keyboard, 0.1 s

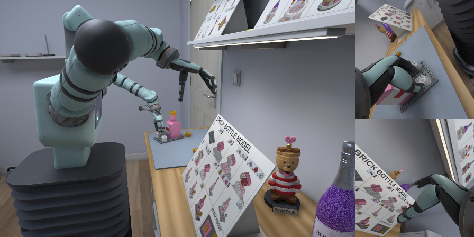R 54 120 643, 21 95 -23, 97 -23 -7, 81, tips 13 -10 103, 18 89 104, 3 89 105. L -120 442 1232, 1 100 0, -53 1 85, 28, tips 13 -19 105, 18 -59 106, 4 -59 106. Base. Camera 504, 0 29 96, 100 2 0

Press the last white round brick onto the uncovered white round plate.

L> x11 thumb 0 -2 0 index 0 2 0 middle 0 2 0
